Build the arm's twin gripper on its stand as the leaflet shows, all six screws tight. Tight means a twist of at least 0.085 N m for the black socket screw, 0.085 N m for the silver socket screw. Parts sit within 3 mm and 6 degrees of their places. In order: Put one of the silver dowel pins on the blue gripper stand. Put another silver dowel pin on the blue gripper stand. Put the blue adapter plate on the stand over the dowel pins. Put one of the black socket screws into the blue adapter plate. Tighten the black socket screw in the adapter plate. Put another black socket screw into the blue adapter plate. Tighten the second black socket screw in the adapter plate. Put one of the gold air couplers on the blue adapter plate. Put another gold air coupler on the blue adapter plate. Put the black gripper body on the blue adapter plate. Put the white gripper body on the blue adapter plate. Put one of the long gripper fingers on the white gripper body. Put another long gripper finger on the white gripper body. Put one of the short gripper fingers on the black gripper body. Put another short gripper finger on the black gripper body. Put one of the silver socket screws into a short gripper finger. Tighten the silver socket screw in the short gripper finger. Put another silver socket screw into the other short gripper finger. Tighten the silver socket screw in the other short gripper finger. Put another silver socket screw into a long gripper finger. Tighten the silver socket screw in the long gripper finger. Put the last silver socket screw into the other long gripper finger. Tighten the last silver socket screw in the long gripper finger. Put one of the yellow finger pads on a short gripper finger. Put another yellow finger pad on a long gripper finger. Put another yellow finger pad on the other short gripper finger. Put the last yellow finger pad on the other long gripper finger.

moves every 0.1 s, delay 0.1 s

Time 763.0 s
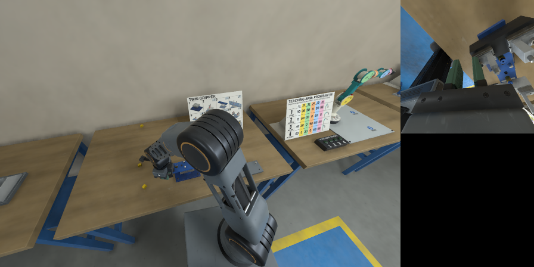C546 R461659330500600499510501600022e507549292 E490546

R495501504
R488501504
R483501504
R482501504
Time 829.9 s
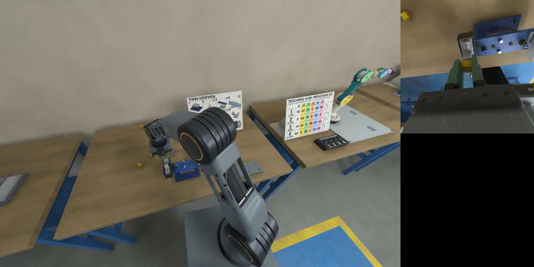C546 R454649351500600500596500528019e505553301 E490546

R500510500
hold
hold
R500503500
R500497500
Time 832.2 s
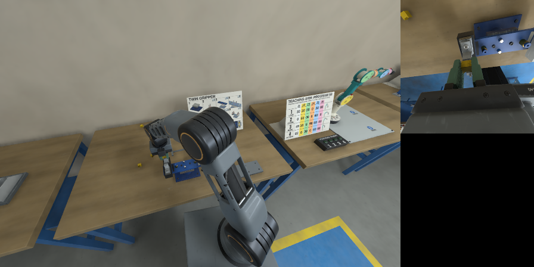C546 R455649351500600500596500528019e505553301 E490546

R501502499
R501502498
R499501499
R498500500
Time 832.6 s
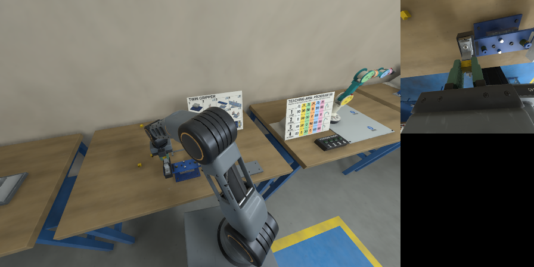C546 R455649351500600500596500528019e506553300 E490546

R499503501
R500505501
hold
hold
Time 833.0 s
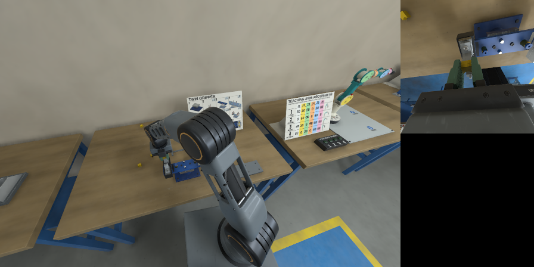C546 R455651351500600500596500528019e505553301 E490546

R500505500
R500508500
R500509500
hold
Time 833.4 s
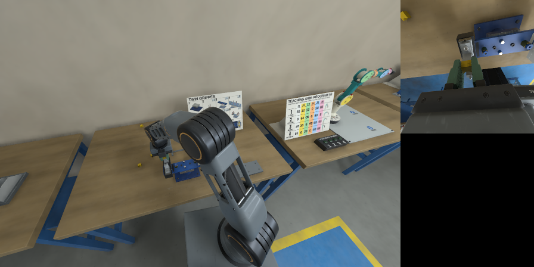C546 R455651351499600500596500528019e504554301 E490546

hold
R500508501500500500524
hold
hold
hold
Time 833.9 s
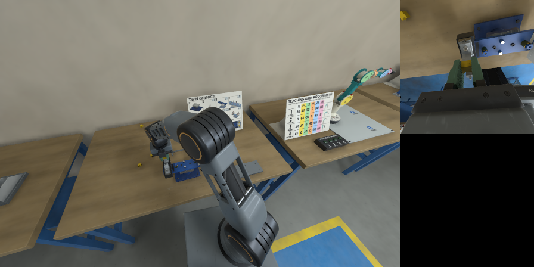C546 R455652351500600500596500528024e504554302 E490546

R500499499500500500500
hold
R499498500
R500489501
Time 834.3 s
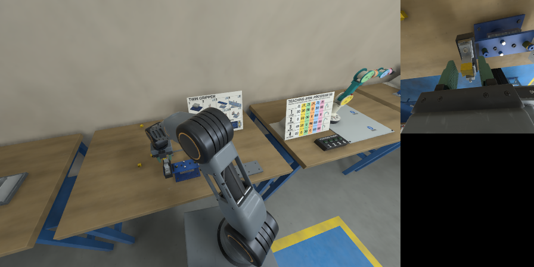C546 R455653351500600499596500528043e504554302 E490546

R500478501
R498471501501499500500
R493471502
R482480504501498501500
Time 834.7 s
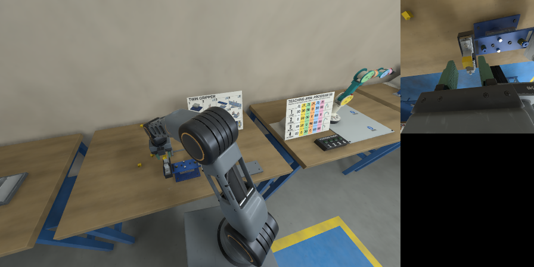C546 R455645351500600500596500528043e506552299 E490546

R471491508502498501500
R462507510503497501500
R457519512504496502500
R455527512504495503500
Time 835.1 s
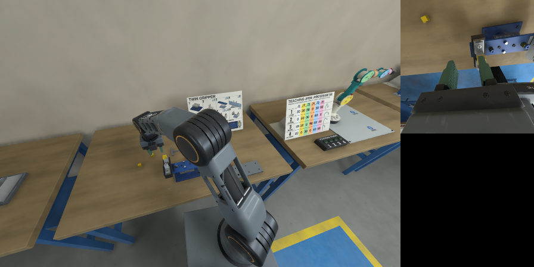C546 R444641354499600503595500531043e501555301 E490546

R456531512505495503500
R458534512505495502500
R460535512505495502500
R461537511506495503500
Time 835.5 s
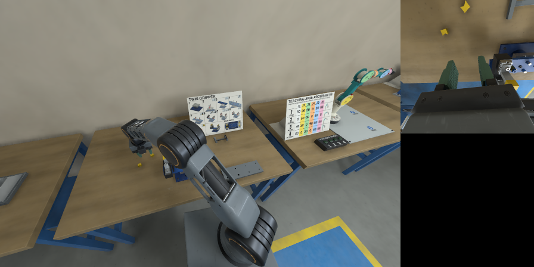C546 R425653359496600509593501538043e489569307 E490546

R462538510506496503500
R464541510505496502500
R468542510504496502500
R478537507
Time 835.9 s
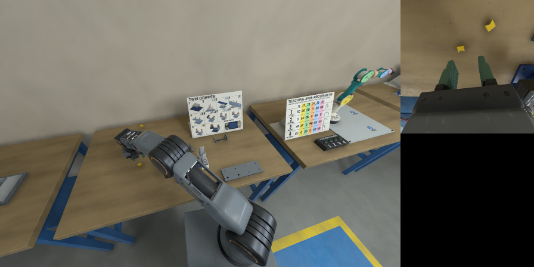C546 R409669363492598516590500544043e478588310 E490546

R487529503502499501500
R494516502
hold
hold
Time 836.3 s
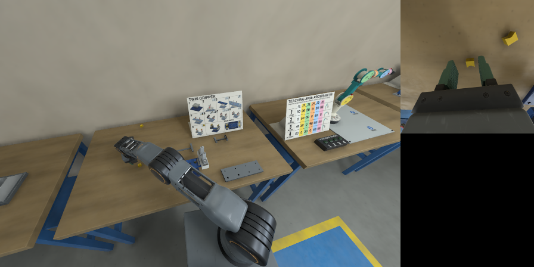C546 R403681365491598518589500546043e474603311 E490546

hold
R504510497500501500500
R507519494500502500500
R506523495500502500500
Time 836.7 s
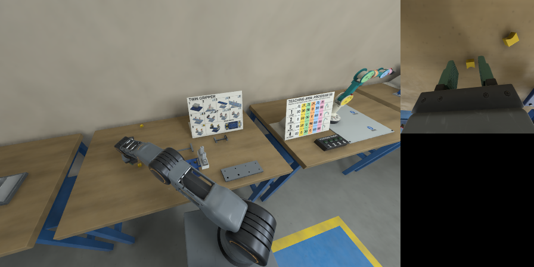C546 R403683365491598518589500545043e474603312 E490546

R502520498
R500513500
hold
hold
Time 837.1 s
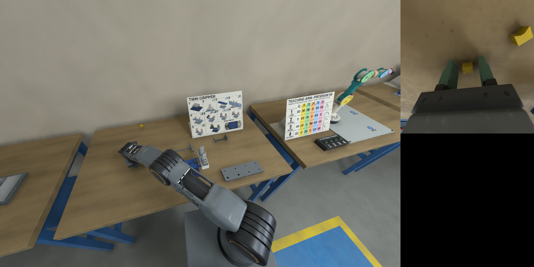C546 R405691364491598518590500544043e473606311 E490546

hold
R501500500500500500460
R501500500500500500460
R500500500500500500460
hold
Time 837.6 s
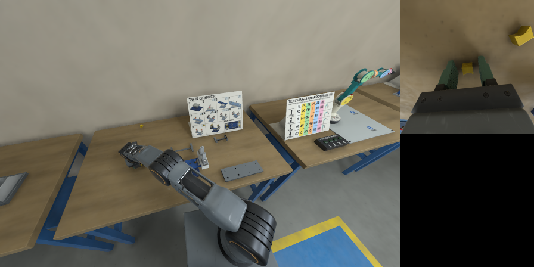C546 R405691364491598518590500544043e473606312 E490546

R500500500500500500460
hold
hold
hold
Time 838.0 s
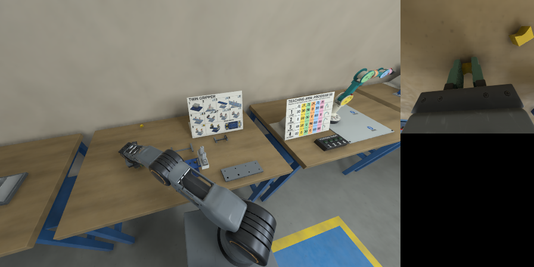C546 R405691364491598518590500544020e473606312 E490546

R503492500
R507478500
R516465501500501500500
R529460501500502500500
